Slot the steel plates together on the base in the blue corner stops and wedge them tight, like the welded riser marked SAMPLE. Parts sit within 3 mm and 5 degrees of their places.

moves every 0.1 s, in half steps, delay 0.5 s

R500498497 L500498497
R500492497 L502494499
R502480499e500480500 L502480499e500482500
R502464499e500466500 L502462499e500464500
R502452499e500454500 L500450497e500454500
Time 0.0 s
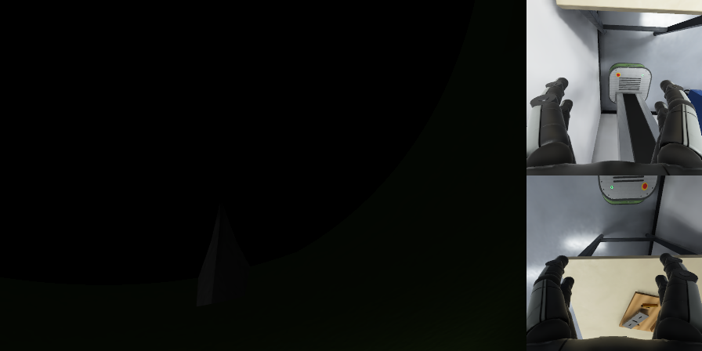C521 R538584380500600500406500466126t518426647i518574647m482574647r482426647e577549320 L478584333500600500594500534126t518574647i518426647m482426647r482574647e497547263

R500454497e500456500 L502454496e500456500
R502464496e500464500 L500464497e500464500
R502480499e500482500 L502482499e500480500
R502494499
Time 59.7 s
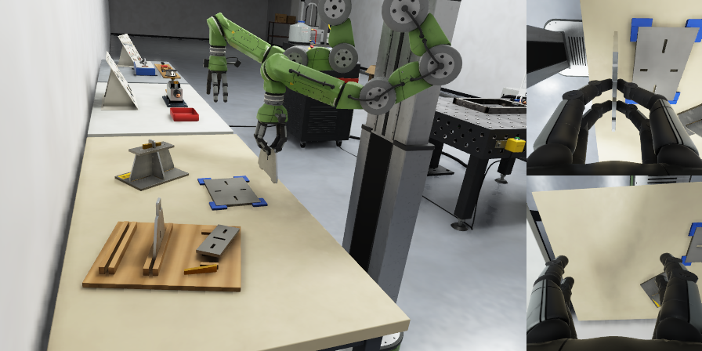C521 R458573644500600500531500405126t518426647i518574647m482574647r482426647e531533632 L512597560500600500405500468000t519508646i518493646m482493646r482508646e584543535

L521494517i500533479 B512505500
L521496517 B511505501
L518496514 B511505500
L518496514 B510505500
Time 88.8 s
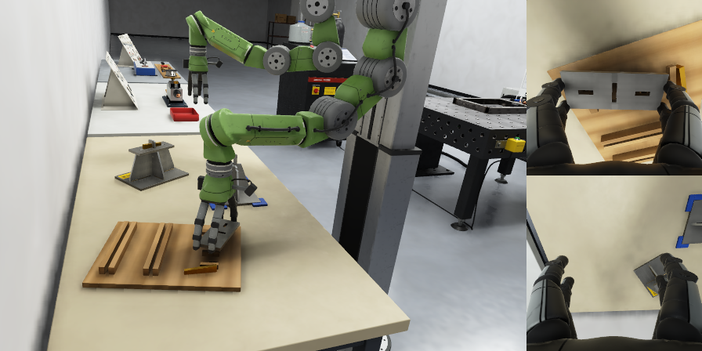C521 R442573629500600500531500405126t518426647i518574647m482574647r482426647e515533617 L481620464500600496474496403126t518576645i518424645m482424645r482575645e548554504

L503438513500490500500
L501424524500486500500
L502416544501482502500
L502418564503480500500
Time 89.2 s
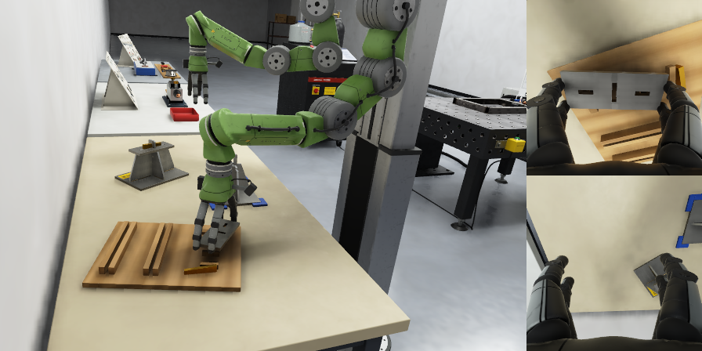C521 R442573629500600500531500405126t518426647i518574647m482574647r482426647e515533617 L481620464500600496474496403126t518575645i518424645m482424645r482575645e548554504

L501430583503480498500
L501442596503480498500
L502456603502482499500
L503466607502482499500
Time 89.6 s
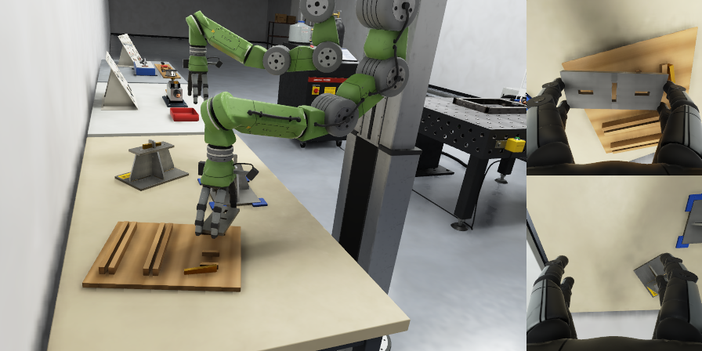C521 R442573629500600500531500405126t518426647i518574647m482574647r482426647e515533617 L481609466500600496481496402126t518575645i518424645m482424645r482575645e549552505

L502480610504482499500
L502490610504480499500
L502496610503482500500
L502498613503482500500
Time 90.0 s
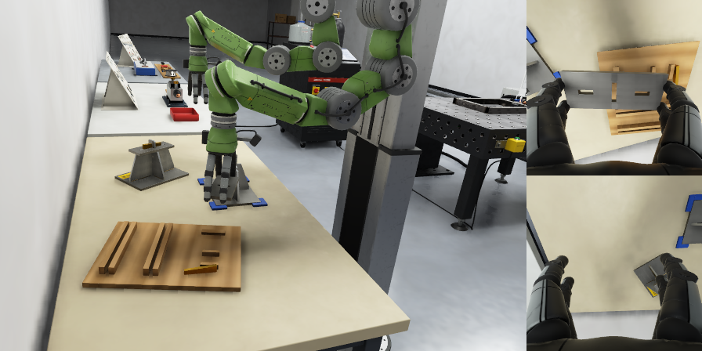C521 R442573629500600500531500405126t518426647i518574647m482574647r482426647e515533617 L481595482500600497495497400126t518575645i518424645m482424645r482575645e552549510

L504500612504482499500e497504522
L502500610504482499500e493500521
L504500609503482500500
L503500604503482500500
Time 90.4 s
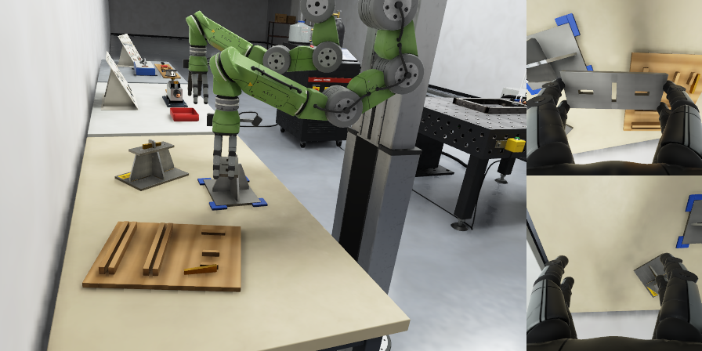C521 R442573630500600500531500405126t518426647i518574647m482574647r482426647e515533617 L481591504500600498509498400126t518575645i518424645m482424645r482575645e554549515

L504502589503484500500
L503508569503488500500
L502514542
L502516519
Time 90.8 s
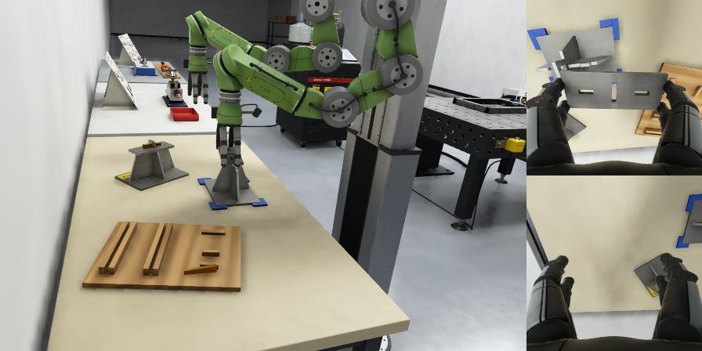C521 R442573630500600500531500405126t518426647i518574647m482574647r482426647e515533617 L481591527501600499522498402126t518575645i518424645m482424645r482575645e554550520

hold
L503500498502500499500
hold
hold
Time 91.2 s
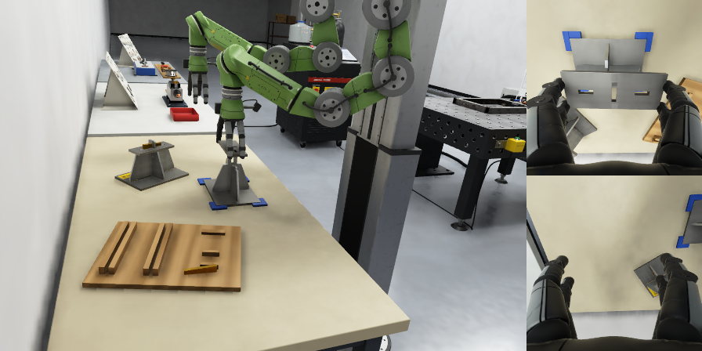C521 R442573630500600500531500405126t518426647i518574647m482574647r482426647e515533617 L481592545501600499532499405126t518575645i518424645m482424645r482575645e552552525

L503496500501500502500
hold
hold
hold
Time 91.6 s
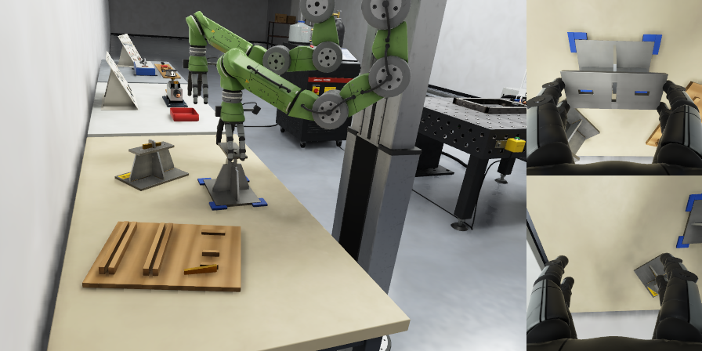C521 R442573630500600500531500405126t518426647i518574647m482574647r482426647e515533617 L481595548501600500533499406126t518575645i518424645m482424645r482575645e551553525

hold
Lt500479505i500527506r500473506
L503496498
hold
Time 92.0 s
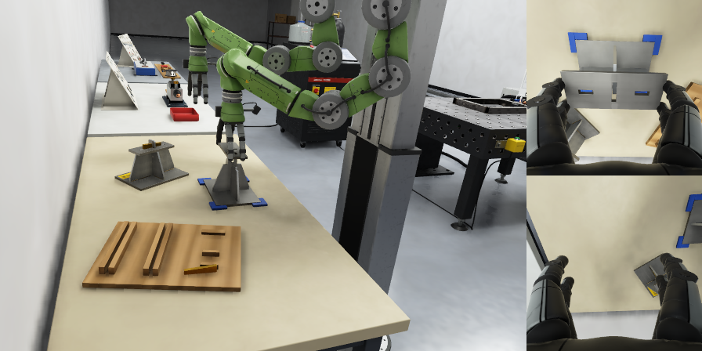C521 R442573630500600500531500405126t518426647i518574647m482574647r482426647e515533617 L481595548501600500533500406126t518575645i518424645m482424645r482575645e551553525

hold
hold
Lt500481505i500526507m500528507r500475506
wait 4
L504502499
L506508501t500476505i500532507m500534507r500469506
L506510501t500474506i500536507m500538507r500465506
L502508499t500476505i500533507m500535507r500468506
L502508499t500478505i500531507m500533507r500471506
L503508498t500479505i500529507m500531507r500472506
L504504499i500528507m500530507r500474506
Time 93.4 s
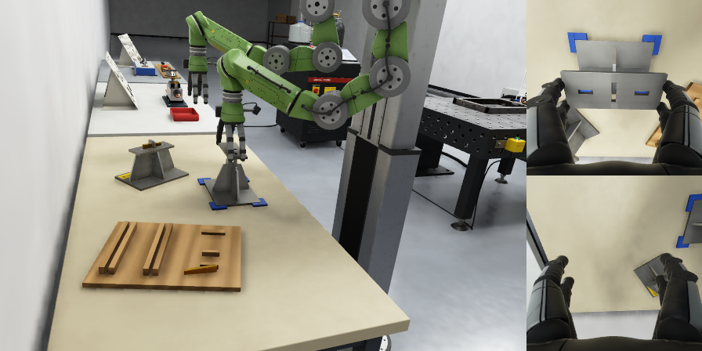C521 R442573630500600500531500405126t518426647i518574647m482574647r482426647e515533617 L481595547501600500533500406126t518575645i518424645m482424645r482575645e552554525

Lt500480505i500527507m500529507
Li500526507r500475506
Lt500474505i500536507m500538507r500466506
L502498499t500472506i500538507m500541507r500463506
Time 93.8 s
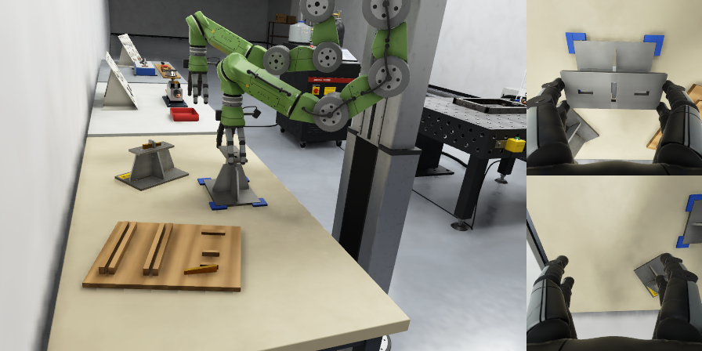C521 R442573630500600500531500405126t518426647i518574647m482574647r482426647e515533617 L481598548501600500533500406126t518574645i518424645m482424645r482575645e552555525

L502504499
L502512499t500474505i500536507m500539507r500465506
L502516499t500476505i500533507m500535507r500469506
L504516499500498500500t500478505i500530507m500533507r500471506
L504516499t500479505i500528507m500531507r500474506
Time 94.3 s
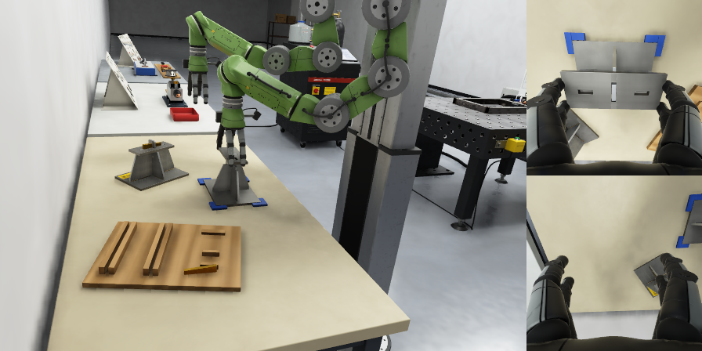C521 R442573630500600500531500405126t518426647i518574647m482574647r482426647e515533617 L481599548501600500533500406126t518574646i518424645m482424645r482574645e552555525

L504514499t500480505i500527507m500529507r500475506
L502508499t500475505i500534507m500537507r500467506
Lt500473505i500536507m500539507r500465506
Lt500473506i500537507
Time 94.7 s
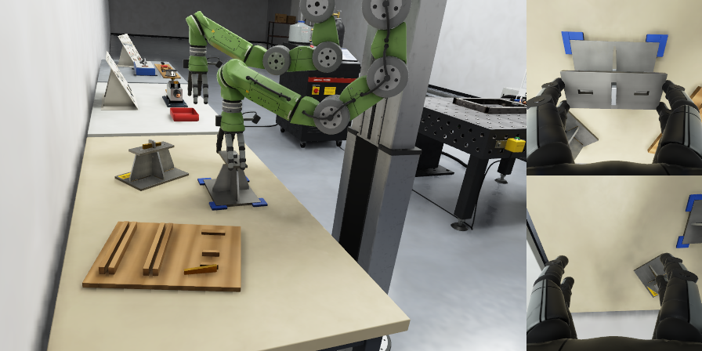C521 R442573630500600500531500405126t518426647i518574647m482574647r482426647e515533617 L481603548501600500533500406126t518574646i518424645m482424645r482574645e553557525

Lt500476505i500533507m500536507r500469506
L503502500t500483505i500523507m500525507r500478506
L504500499t500494502i500508503m500508503r500493503
L503496498t500501500i500499500m500499500r500500501
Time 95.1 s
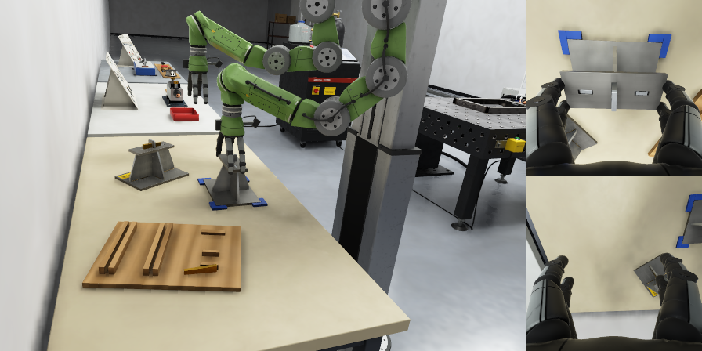C521 R442573630500600500531500405126t518426647i518574647m482574647r482426647e515533617 L481605548501600500534500406126t519574645i518424645m482424645r482574645e553558525

L502480499i500499500m500499500r500501500
L502460499500500500500t500501500i500498500m500499500r500501500
L503436495t500502499i500498499m500498499r500502499
L503424488500504500500t500505497i500496497m500496497r500505497
L500434464500526500500t500509494i500492494m500492494r500509494
L496460440499548498500t500509494m500492495r500509494
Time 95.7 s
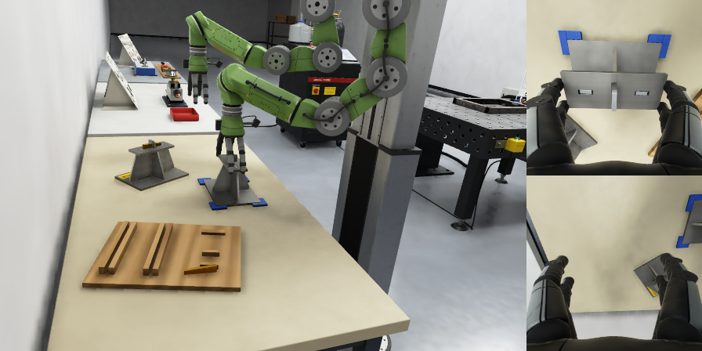C521 R442573630500600500531500405126t518426647i518574647m482574647r482426647e515533617 L481605547501600500534500406126t518576645i518422644m482422644r482577645e553558525

L493486419499562498500
L491498411500568500500t500502499r500503498
L493504407500570500500
L494504408498570501500
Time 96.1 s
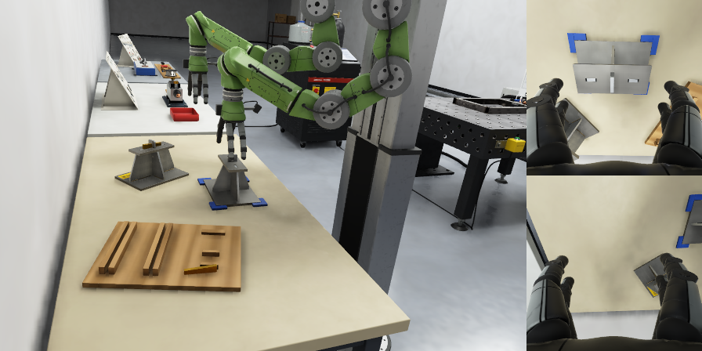C521 R442573630500600500531500405126t518426647i518574647m482574647r482426647e515533617 L481592546500600500531500405126t518580643i518419643m482420643r482579643e552553525

L494504408498570501500
L494502408498570501500
L492502409498570501500
L492504409498570501500
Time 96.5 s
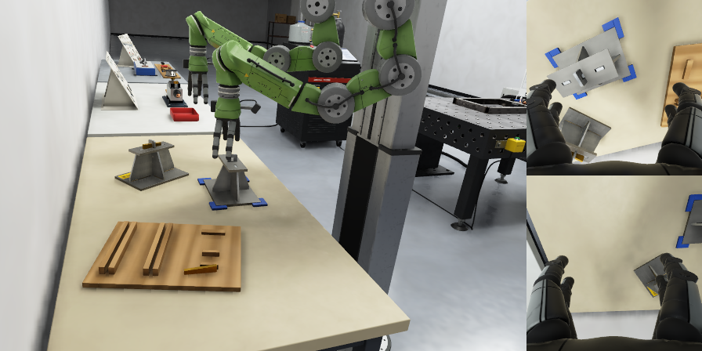C521 R442573630500600500531500405126t518426647i518574647m482574647r482426647e515533617 L479589530501600501487501401126t518587638i518413638m482413639r482587638e552548521

L491506408498570501500
L491506408498570501500
L492506409498570501500
L494508411498570501500
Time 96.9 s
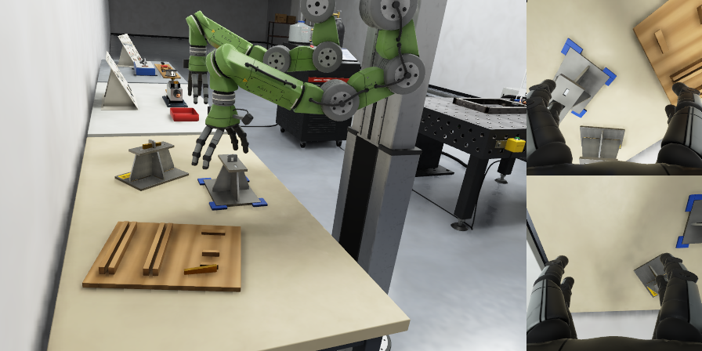C521 R442573630500600500531500405126t518426647i518574647m482574647r482426647e515533617 L478590510501600500440501420126t518587639i518413638m482413639r482587638e552545517

Re497502500 L494512411498568501500e478476469
L494514411498568501500
L493516414500570503500
L493520417498570501500
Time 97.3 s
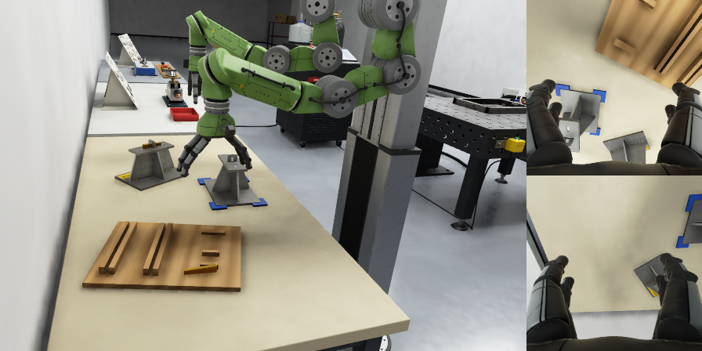C521 R442573630500600500531500405126t518426647i518574647m482574647r482426647e515533617 L475592491501600501409501459126t518587639i518413638m482413639r482587638e549542512

L491520418498570501500
L493522419498570501500
L494524418498570501500
L493526419498570501500
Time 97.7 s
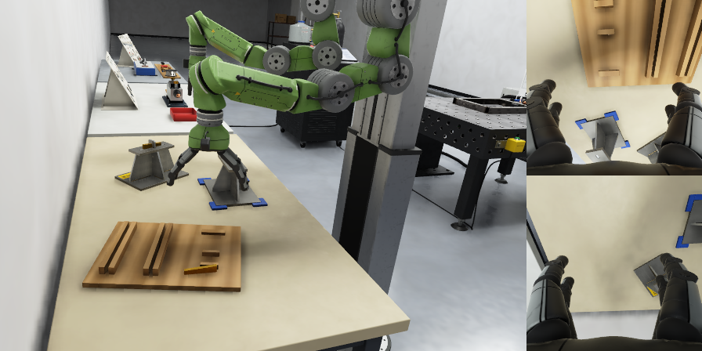C521 R442573630500600500531500405126t518426647i518574647m482574647r482426647e515533617 L474594473501600501400501508126t518587639i518413638m482413639r482587638e544537505

L492528422500568503500
L494528424500566503500
L495524432498558501500
L495520445497548502500e477496464
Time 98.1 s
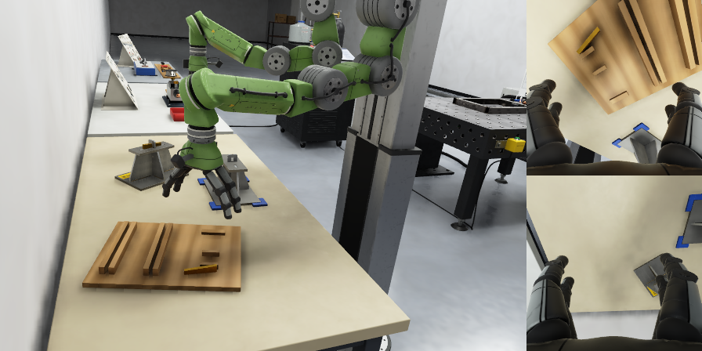C521 R442573629500600500531500405126t518426647i518574647m482574647r482426647e515533617 L472599456501600501417500555126t518587639i518413638m482413639r482587638e538534496

Re496500501 L497514464497534502500e486508476
L498508478498522501500
L500498490498510501500
hold
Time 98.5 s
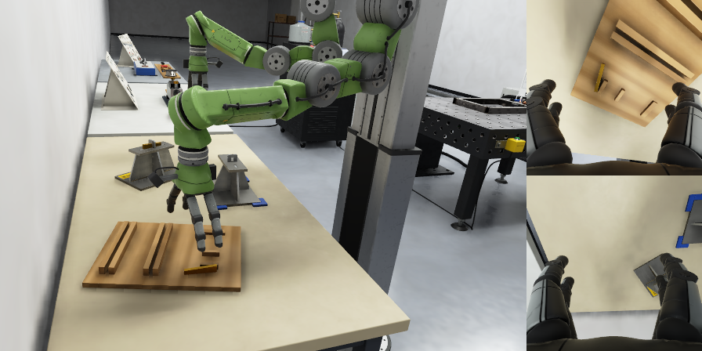C521 R442573629500600500531500405126t518426647i518574647m482574647r482426647e515533617 L470605439501600501452499588126t518587639i518413638m482413639r482587638e531531486

hold
hold
hold
hold
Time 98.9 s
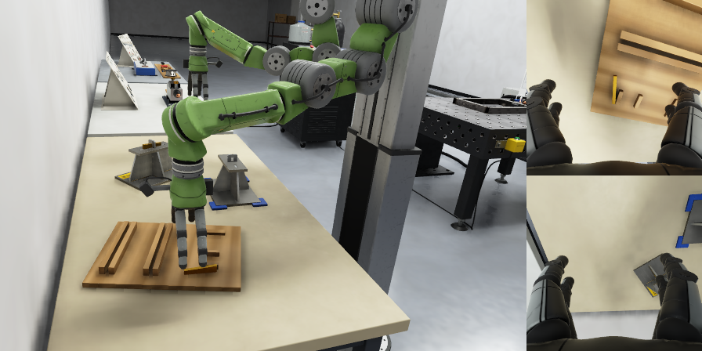C521 R442572629500600500531500405126t518426647i518574647m482574647r482426647e515533617 L469608432501600501473499596126t518587639i518413638m482413639r482587638e528530480

hold
hold
L501498502
L501498504
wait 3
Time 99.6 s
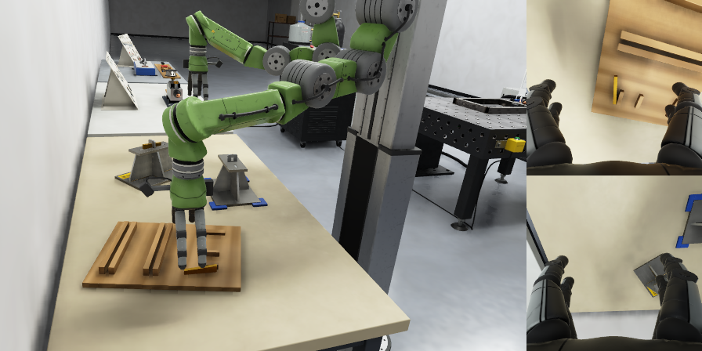C521 R442573629500600500531500405126t518426647i518574647m482574647r482426647e515533617 L469608432500600500473500596126t518587639i518413638m482413639r482587638e528530480

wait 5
L501504502t500493504i500504503m500506504r500495503
L501510502t500488508i500510507m500511507r500489507
L501514502t500488507i500511507m500513507r500488507
L503514500t500490504i500512506m500513505r500489506
L501512502t500492501i500513503m500512503r500489503
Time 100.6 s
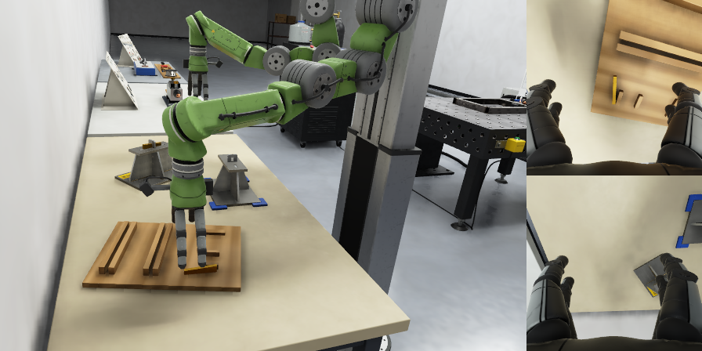C521 R442573629500600500531500405126t518426647i518574647m482574647r482426647e515533617 L469608432500600500473500596126t518587639i518413638m482413639r482587638e528530480

L501512502i500511501m500510501r500490501
L501512502i500511500m500512500r500488500
L504512502t500497500i500512500m500511500r500489500
L504514502t500494500i500512500m500511500r500488500
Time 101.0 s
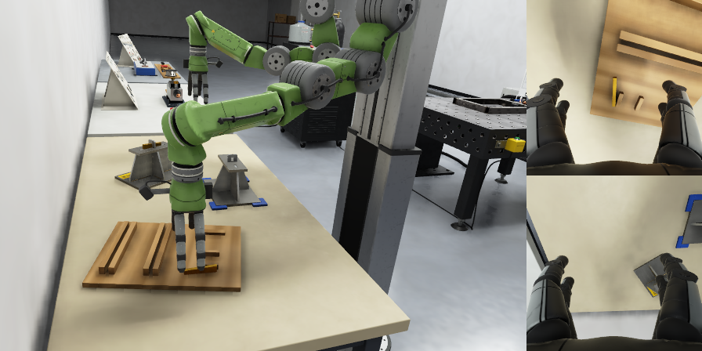C521 R442573629500600500531500405126t518426647i518574647m482574647r482426647e515533617 L469610432500600500473500596126t518575646i518422644m482424645r482577645e528531480

L501514502t500490500i500512500m500512500r500488500
L501512502t500490500i500512500m500512500r500488500
L502512503t500491500i500512500m500512500r500488500
L501512502t500491500i500512500m500512500r500488500
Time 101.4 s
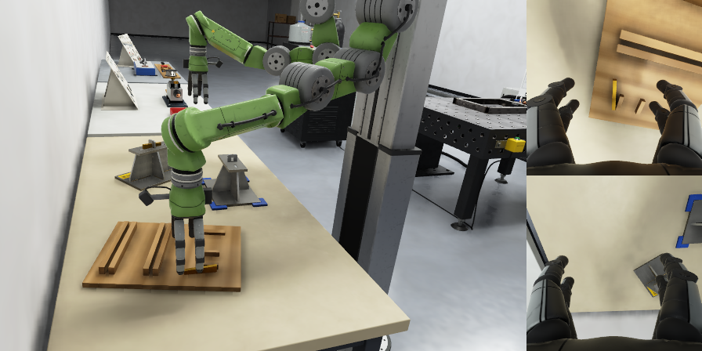C521 R442573629500600500531500405126t518426647i518574647m482574647r482426647e515533617 L469613432500600500473500596116t518568647i518437646m482439647r482563647e527532479

L501512502t500491500i500512500m500512500r500488500
L501512502t500490500i500512500m500512500r500488500
L503514500t500490500i500512500m500512500r500488500
L501514502t500490500i500512500m500512500r500488500
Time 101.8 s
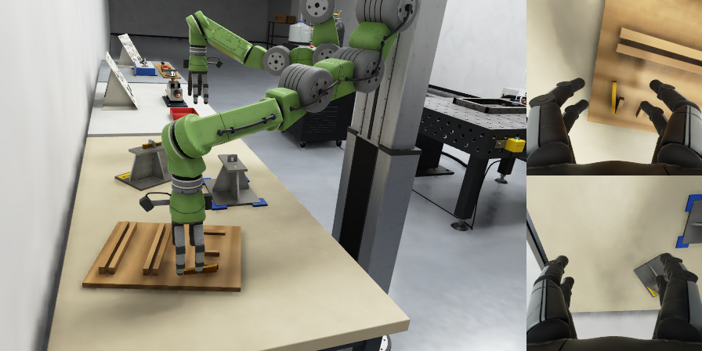C521 R442573629500600500531500405126t518426647i518574647m482574647r482426647e515533617 L469617433500600500473500596089t518557647i518452646m482453647r482549647e527533479

L501514502t500489500i500512500m500512500r500488500
L501514502t500488500i500512500m500512500r500488500
L504516502500502500500t500488500i500505500m500506500r500495500
L503514500t500487500i500505500m500505500r500495500
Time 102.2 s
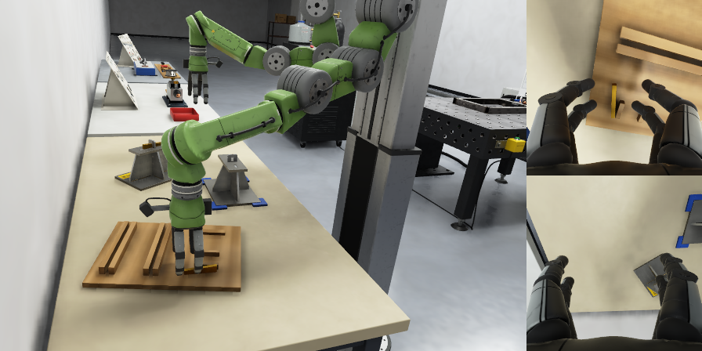C521 R442573629500600500531500405126t518426647i518574647m482574647r482426647e515533617 L469620433500600500473500596063t518545647i518466647m482467647r482534647e526533479

L503512500t500487500m500502500r500497500
Lt500495498i500511497m500510497r500489497
L501500502t500498500i500501500m500501500r500498500
Lt500498500m500499500
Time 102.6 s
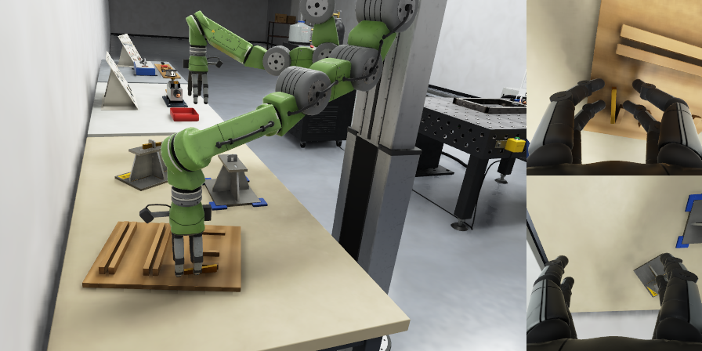C521 R442573629500600500531500405126t518426647i518574647m482574647r482426647e515533617 L469623433500600500473500596035t518531647i518480647m482481647r482520647e525534478

Lt500497501m500496501
hold
hold
L503502500t500496500i500503500m500503500r500497500
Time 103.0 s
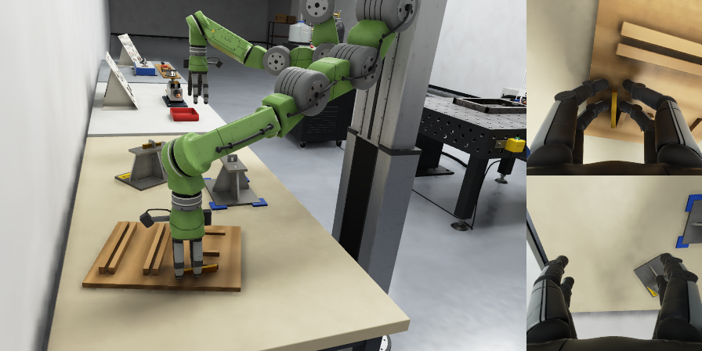C521 R442573629500600500531500405126t518426647i518574647m482574647r482426647e515533617 L469625433501600500474500596017t518519646i518487645m482487646r482514646e525534478

Lt500494500i500505500m500505500r500495500
L504504499r500495500
L503504498t500493499i500505500m500505500r500495500
Lt500492499i500505500m500500499r500494500
Lt500492499i500505500m500499500r500494500
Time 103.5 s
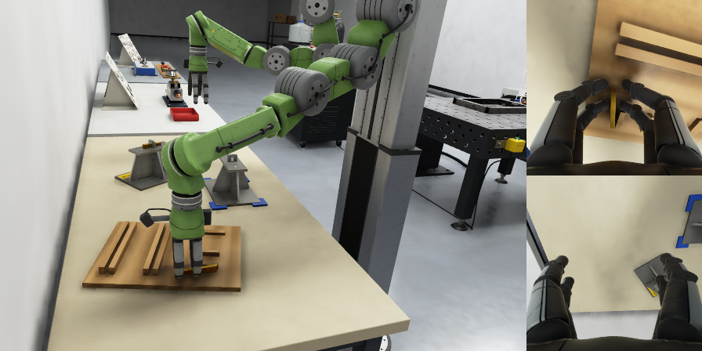C521 R442573630500600500531500405126t518426647i518574647m482574647r482426647e515533617 L469625433500600500474500596018t518517647i518484647m482484646r482516647e525534478

L506504495t500493499i500505500r500499499
L508504491t500498499i500502499m500503499r500495498
L510506484t500495497i500508496m500509497r500489495
L514504482t500490495i500514492m500516493r500481492
